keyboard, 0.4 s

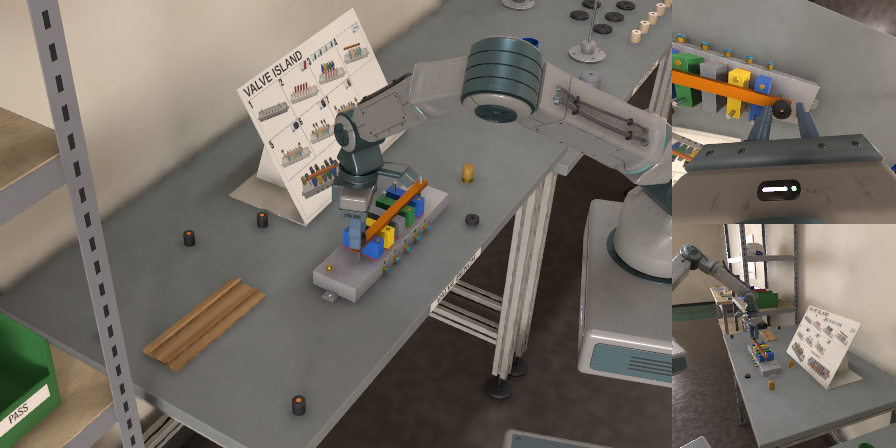R 40 1045 1308, 0 100 0, -21 0 -98, 35. Base. Camera 1148, 0 62 79, 100 0 0

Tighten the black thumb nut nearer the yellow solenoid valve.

> d1 w1 q17
